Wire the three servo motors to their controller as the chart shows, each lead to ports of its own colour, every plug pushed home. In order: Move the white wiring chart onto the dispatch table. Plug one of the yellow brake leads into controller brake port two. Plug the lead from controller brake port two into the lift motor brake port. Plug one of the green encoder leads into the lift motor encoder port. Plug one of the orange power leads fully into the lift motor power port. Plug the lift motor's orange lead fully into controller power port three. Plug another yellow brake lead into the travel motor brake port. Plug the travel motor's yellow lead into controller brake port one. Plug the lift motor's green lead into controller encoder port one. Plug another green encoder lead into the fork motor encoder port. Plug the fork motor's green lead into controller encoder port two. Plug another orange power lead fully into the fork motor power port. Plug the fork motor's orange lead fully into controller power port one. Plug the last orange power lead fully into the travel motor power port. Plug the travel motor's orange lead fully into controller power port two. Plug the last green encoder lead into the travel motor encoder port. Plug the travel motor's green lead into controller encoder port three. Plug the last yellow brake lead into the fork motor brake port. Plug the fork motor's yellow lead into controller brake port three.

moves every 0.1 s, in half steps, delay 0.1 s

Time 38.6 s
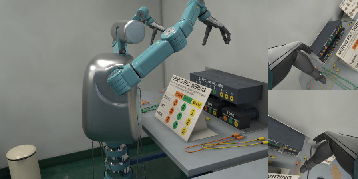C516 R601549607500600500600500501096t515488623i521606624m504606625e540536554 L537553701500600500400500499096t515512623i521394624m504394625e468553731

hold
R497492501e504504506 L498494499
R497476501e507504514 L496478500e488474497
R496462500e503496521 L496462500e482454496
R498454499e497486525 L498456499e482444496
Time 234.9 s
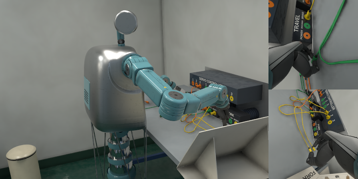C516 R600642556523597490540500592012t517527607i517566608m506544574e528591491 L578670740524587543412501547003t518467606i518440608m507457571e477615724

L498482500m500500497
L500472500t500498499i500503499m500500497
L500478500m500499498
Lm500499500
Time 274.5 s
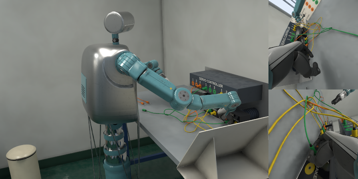C516 R621665611540590518460499592004t519533606i519558607m506545562e547610566 L546643710520597516440500580013t518473607i517434608m507456574e463607759

R511498501500496500500t500514492i503485491
R516498503499490498500t500516492i503484490
R518496505499490498500i503483490
R519494507499490498500
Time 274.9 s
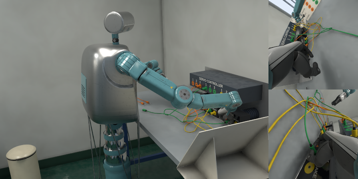C516 R621665611539590519457500590003t520534606i519558607m506545563e549608568 L546643710520597516440500580013t518473607i517434608m507456574e463607759

hold
hold
hold
hold
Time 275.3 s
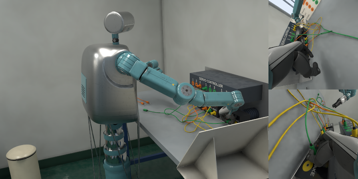C516 R623665612538590521453500588002t521534606i518558608m506545563e552605571 L546643710520597516440500580013t518473607i517434608m507456574e463607759

R509496503502500499500
Rt499512494i503487492
R505498503t499504499i501495498
R500498500t500499500i500501500
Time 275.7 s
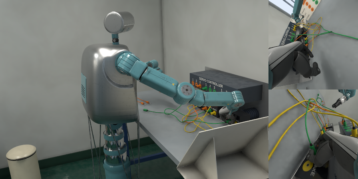C516 R623665612538590521452499588002t521534606i518558608m506545563e552605572 L546642710520597516440500580013t518473607i517434608m507456574e463607759

R500500500t500499500
Rt500498500i500501500
Rt500497501i500502500
R497498499t499494501i499506500m500499502
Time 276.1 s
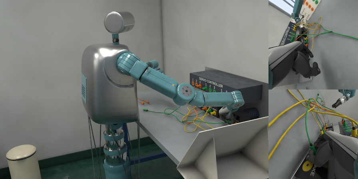C516 R623664612538590521453499588005t521532606i518560608m506545563e551606571 L546643710520597516440500580013t518473607i517434608m507456574e463607759

R482484491t497494500i499506499m500499505
R463470482t497498500m500498507
R445470478i500501500m500499507
R433476475500498500500m500500505
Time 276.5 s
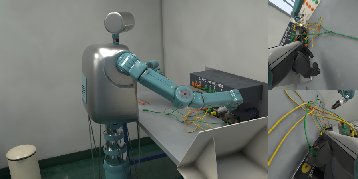C516 R619661610539590521453500588013t519526606i517566607m506544568e547609564 L546643710520597515440500580013t518473607i517434608m507456574e463607759

R422480472500488500500t499501500m500501503
R413476469502476499500m500500502
R409470472502468499500
R411466476502464499500m500500501
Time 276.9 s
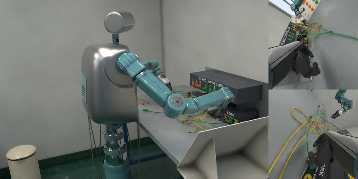C516 R603656604538590524446500584012t518528607i517566608m506543573e536613548 L546643710520597515440500580013t518473607i517434608m507456574e463607759

R419460483502464499500
R428456491503464501500
R437454499501464502500
R441452506500464500500
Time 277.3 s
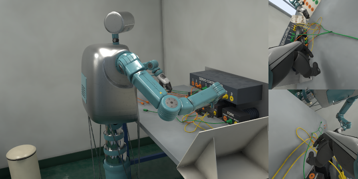C516 R585648601531589533427500568012t517528607i517566608m506543574e530610538 L546643710520597515440500580013t518473607i517434608m507456574e463607759

R448448514502464499500
R452446521503464501500
R454444527503464501500
R454446533502466499500e526488515
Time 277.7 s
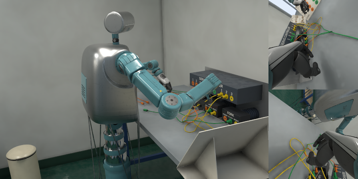C516 R573637604522589541412501547012t517528607i517566608m506543574e531607537 L546643710520597516440500580013t518473607i517434608m507456574e463607759

R460452533502470499500e528482514
R469462529501476502500e526478511
R485480517501486502500e518486505
R495494506
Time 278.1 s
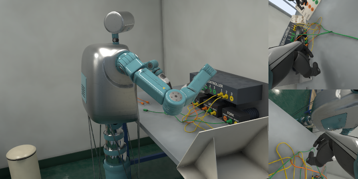C516 R565627611513588545404501527012t517528607i517566608m506543574e536604539 L546643710520597516440500580013t518473607i517434608m507456574e463607759

hold
hold
R500500500 B500501501
B499509510
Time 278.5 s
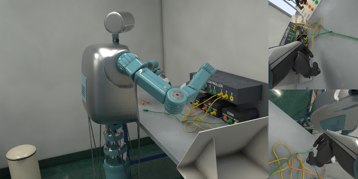C516 R564626611512588546403500525012t517528607i517566608m506543574e537603539 L546643710520597516440500580013t518473607i517434608m507456574e463607759

B498522527
B497535545
B496544556
B495547560
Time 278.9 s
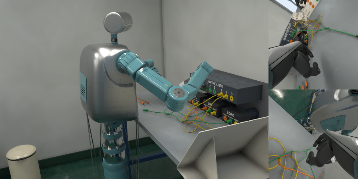C516 R562626627508588547402500517012t517528607i517566608m506543574e540603553 L537643724519597517434499575013t518473607i517434608m507456574e450607767

B495544556
B497536545
B498522528
B499508511
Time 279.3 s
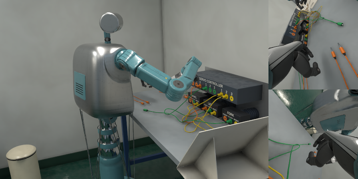C516 R553626663501588547400500501012t517528607i517566608m506543574e544603586 L512643755516597520423500563013t518473607i517434608m507456574e420607782

hold
hold
hold
hold
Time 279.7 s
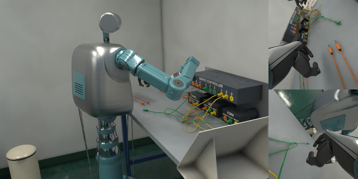C516 R552626666500588547400500499012t517528607i517566608m506543574e544603589 L509643757516597520422500562013t518473607i517434608m507456574e416607783

hold
hold
E504502
E523511
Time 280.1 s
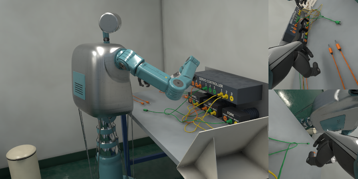C516 R552626666500588547400500499012t517528607i517566608m506543574e544603589 L509643757516597520422500562013t518473606i517434608m507456574e416607783

E554525
E588541
E613553
E624558
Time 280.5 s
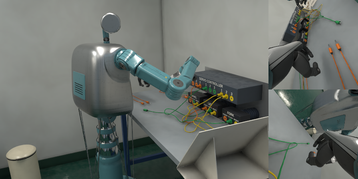C516 R552626666500588547400500499012t517528607i517566608m506543574e544603589 L509643757516597520421500562013t518473607i517434608m507456574e416607783

E618555
E595544
E560528
hold
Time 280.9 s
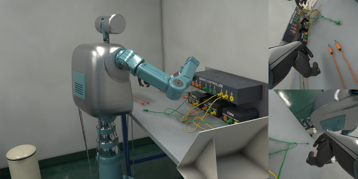C516 R552626666500588547400500499012t517528607i517566608m506543574e544603589 L509643757516597520421500562013t518473606i517434608m507456574e416607783

hold
hold
hold
hold
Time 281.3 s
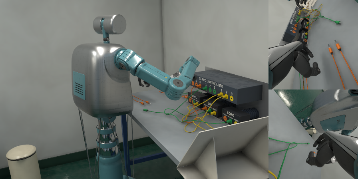C516 R552626666500588547400500499012t517528607i517566608m506543574e544603589 L509643757516597520421500562013t518473607i517434608m507456574e416607783

hold
R474502519500490500500
R445504539500482500500
R424506555501474501500
R414508562503468500500e513514559
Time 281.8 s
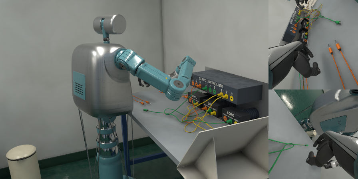C516 R544627671496588547400500490012t517528607i517566608m506543574e545605593 L509643757516597520421500562013t518473607i517434608m507456574e416607783

R409514565503466500500e514512567
R410518564501466501500
R413524561501464501500
R420530556501464501500e500512579
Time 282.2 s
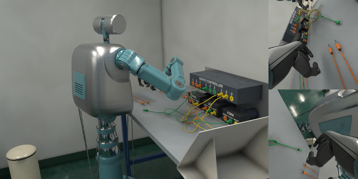C516 R525630685484588545406500466012t517528607i517566608m506543574e547609608 L509643757516597520421500562013t518473606i517434608m507456574e416607783

R430538552501464501500e498508572
R439548544501466501500
R450560536501466501500e482518560
R463570528501466501500e489506550
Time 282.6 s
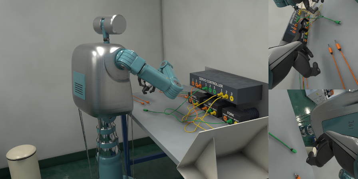C516 R510639695472587540418500443012t517528607i517566608m506543574e545613624 L509643757516597520421500562013t518473607i517434608m507456574e416607783

R477578519501468501500e489504541
R489584512501472501500
R496574504501484499500
R497558500
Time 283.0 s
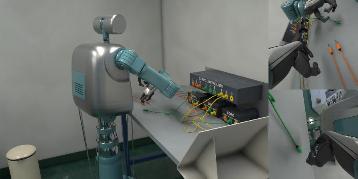C516 R505656699462586533433499426012t517528607i517566608m506543574e542615634 L509643757516597520421500562013t518473607i517434608m507456574e416607783

R499532499
R500512500
hold
hold
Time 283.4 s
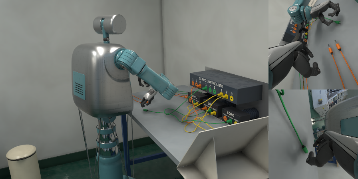C516 R505662699463587533433500426012t517528607i517566608m506543574e540617634 L509643757516597520421500562013t518473607i517434608m507456574e416607783

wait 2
R499514501
R499528501501498501500
R497530500
R499526501
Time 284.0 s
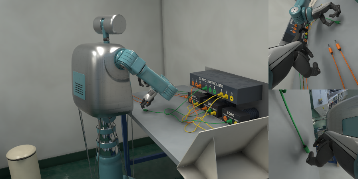C516 R504664699463586533434500425012t517528607i517566608m506543574e539618634 L509643757516597520421500562013t518473607i517434608m507456574e416607783

R500526500
R500524500
R500514500
hold
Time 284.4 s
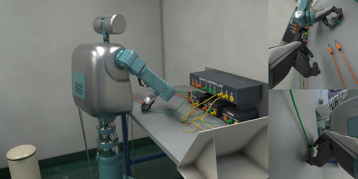C516 R504670699462586534434500425012t517528607i517566608m506543574e538619634 L509643757516597520421500562013t518473607i517434608m507456574e416607783

hold
Rt500505500i500495500
hold
Ri501495500
Ri501495500
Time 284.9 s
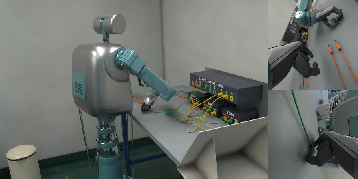C516 R504670699462586534434500425007t517531607i518563608m506543574e537619635 L509643757516597520421500562013t518473606i517434608m507456574e416607783

Ri501495500
Rt500498499i500499499
Rt500501498i500498498m500500498
Rm500500497
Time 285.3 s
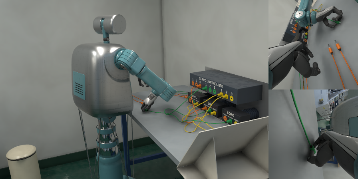C516 R504670699462586534434500425005t517531607i518559608m506543574e537619634 L509643757516597520421500562013t518473607i517434608m507456574e416607783

Rt501504499i501497499m500500497
Rm500500497
R500498500i500496499m500500497
R500492500t500503499m500500497
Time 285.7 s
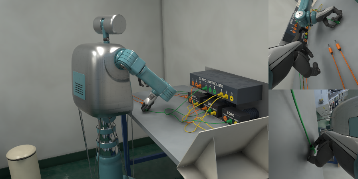C516 R504670699462586534434500425004t518533606i519559608m507544571e537619634 L509643757516597520421500562013t518473607i517434608m507456574e416607783

R500482500m500500497
R500474500i501496498m500500497
R500476500
R500486500499500501500m500501498
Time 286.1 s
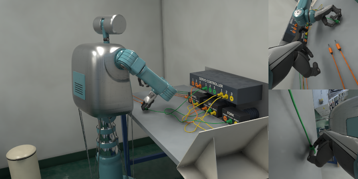C516 R504667699462586534434500425003t518533606i518559608m507544567e538619634 L509643757516597520421500562013t518473607i517434608m507456574e416607783

hold
hold
hold
E492497
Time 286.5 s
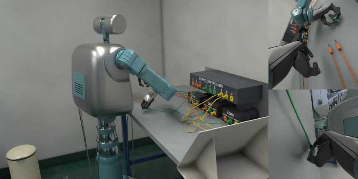C516 R504665699462586533434499425004t518533606i518559608m507545565e539618634 L509643757516597520421500562013t518473607i517434608m507456574e416607783

E470488
E438474
E405461
E380451
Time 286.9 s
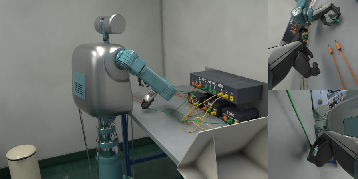C516 R504665699462586533434500425004t518533606i518559608m507545565e539618634 L509643757516597520421500562013t518473607i517434608m507456574e416607783

E369447
E373448
E392456
E423469
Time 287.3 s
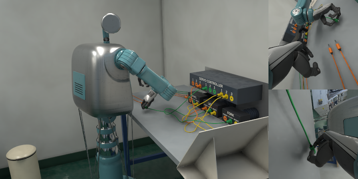C516 R504665699462586533434500425004t518533606i518559608m507545565e539618634 L509643757516597520421500562013t518473607i517434608m507456574e416607783

hold
hold
hold
hold
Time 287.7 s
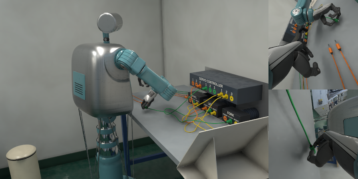C516 R504665699462586533434500425004t518533606i518559608m507545565e539618634 L509643757516597520421500562013t518473606i517434608m507456574e416607783

hold
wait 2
R500474500500506500500t500504498i501494497
R502444498500512500500t500507497i501491496
R507424495498522500500t501509495i502490494m500500499
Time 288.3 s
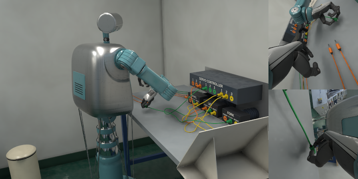C516 R504662699463586534432500427004t518533606i518559608m507545565e539618634 L509643757516597520421500562013t518473607i517434608m507456574e416607783

R513414492496530503500
R520406487497534505500t500511495i502489494m500500499
R528402483499536504500e532468457
R533400481499536504500
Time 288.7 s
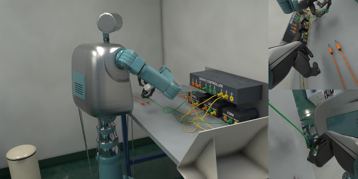C516 R508643697470587540417497444004t518533607i518559608m507545564e544614627 L509643757516597520421500562013t518473606i517434608m507456574e416607783

R539400478499534506500
R543404475497534507500
R546408472499534504500
R552414468499536504500
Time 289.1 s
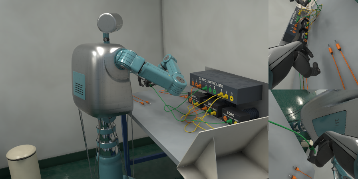C516 R517622692479586546406494467003t517533607i518559609m507545564e550606618 L509643757516597520421500562013t518473606i517434608m507456574e416607783

R553420465499536504500
R555430463499534506500
R557440463501534506500
R557452461501534504500
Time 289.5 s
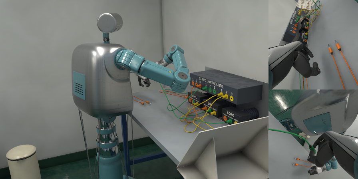C516 R529606685488586550401491492003t517533607i518559609m507545564e553598606 L509643757516597520421500562013t518473607i517434608m507456574e416607783

R556462459499536504500
R558474458499536504500e487466429
R558484456501534504500
R558496456503534504500
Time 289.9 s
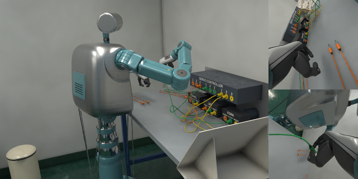C516 R541598676499586551402488518003t517533607i518559609m507545564e551591592 L509643757516597520421500562013t518473607i517434608m507456574e416607783

R556506457501534504500
R556516457501536504500
R556526459501536504500
R556538459502534502500
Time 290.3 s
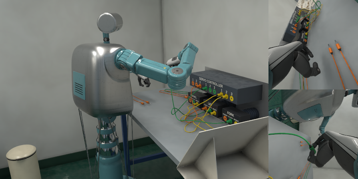C516 R554600667509585551411484542003t517533607i518559609m507545564e545586577 L509643757516597520422500562013t518473607i517434608m507456574e416607783

R555544461502534502500
R555550463503536504500
R555554467503536504500
R556558471502536502500
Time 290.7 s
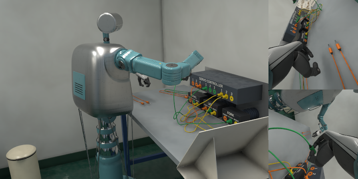C516 R566610658520585549425481563003t517533607i518559609m507545564e537577565 L509643757516597520421500562013t518473607i517434608m507456574e416607783

R557560475502536502500t502510495i502488493m500501499
R558558481502536502500
R557554487502534502500
R558546495502534502500
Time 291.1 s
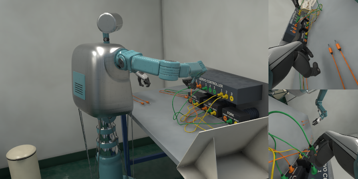C516 R578622653531584544444479580004t518533607i518558608m507546563e534572562 L509643757516597520421500562013t518473607i517434608m507456574e416607783

R561536500504534501500e506530509
R562524510504532501500
R563512516502526500500
R558506519500514500500
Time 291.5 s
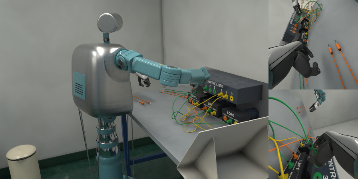C516 R592629654539584538464476590004t518533607i518558608m507546563e535579564 L509643757516597520421500562013t518473606i517434608m507456574e416607783

R549500516
R530500511
hold
hold
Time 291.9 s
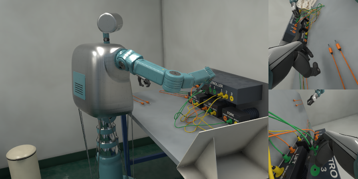C516 R600630657540584536468476591004t518533607i518558608m507546563e539588571 L509643757516597520421500562013t518473607i517434608m507456574e416607783

hold
R509500503496492511500
R519498507493486521500
R524498510495488517500
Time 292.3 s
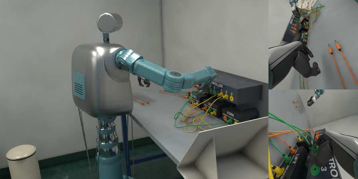C516 R601630657535586536465476591004t518533607i518558608m507546563e540589573 L509643757516597520421500562013t518473607i517434608m507456574e416607783

R522498509
R513498504
hold
hold
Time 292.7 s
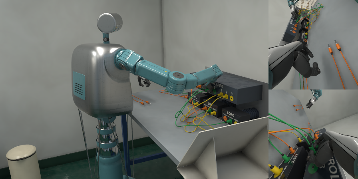C516 R604629659528589536463476590004t519533607i518558608m507546563e545592580 L509643757516597520421500562013t518473606i517434608m507456574e416607783

hold
R504500499
Rt499513494i503488493
R510500500500496498500t500517491i504484490
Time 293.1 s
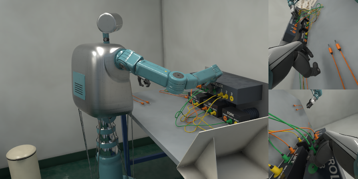C516 R604630659529589536463476590004t520533607i519558608m507546563e545592580 L509643757516597520421500562013t518473606i517434608m507456574e416607783

R514498502502492498500i502484489
R517496505501490496500t500518490i500484489
R521496505501490496500
R521498503
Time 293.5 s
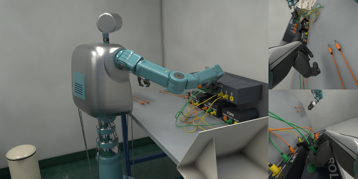C516 R605630659527589538457476587004t521533607i518558608m507546563e546593583 L509643757516597520421500562013t518473607i517434608m507456574e416607783

hold
hold
hold
R512498500
